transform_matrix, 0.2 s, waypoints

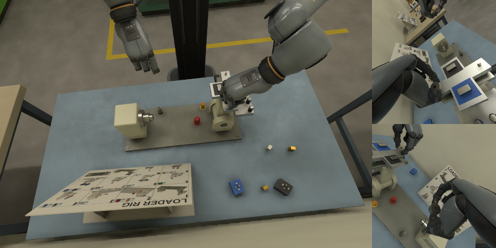R 496 -171 321, 0 0 -100, 97 26 0, 10, tips 17 28 108, 25 63 109, 6 45 64, -14 43 56. L 615 63 277, 0 0 -100, -7 100 0, 9, tips 17 -28 124, 25 -62 125, 6 -45 63, -13 -42 57. Base. Camera 881 -76 752, -40 -1 -92, 10 99 -5
right matrix: -0.257 0.966 0.004 0.496 0.966 0.257 -0.001 -0.171 -0.002 0.004 -1.000 0.321; gripper: 0.010; thumb: 0.017 0.028 0.108; index: 0.025 0.063 0.109; middle: 0.006 0.045 0.064; ring: -0.014 0.043 0.056
left matrix: -0.997 -0.073 -0.004 0.615 -0.073 0.997 0.000 0.063 0.004 0.000 -1.000 0.277; gripper: 0.009; thumb: 0.017 -0.028 0.124; index: 0.025 -0.062 0.125; middle: 0.006 -0.045 0.063; ring: -0.013 -0.042 0.057
base: 0.000 0.000 0.000

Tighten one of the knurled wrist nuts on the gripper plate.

right matrix: -0.257 0.966 0.003 0.496 0.966 0.257 0.000 -0.171 -0.001 0.003 -1.000 0.320; gripper: 0.000; thumb: 0.018 0.032 0.106; index: 0.025 0.057 0.106; ring: -0.013 0.043 0.056
left matrix: -0.977 0.215 -0.004 0.617 0.215 0.977 0.002 0.062 0.004 0.001 -1.000 0.277; gripper: 0.000; thumb: 0.018 -0.038 0.121; index: 0.024 -0.050 0.121; ring: -0.013 -0.041 0.057
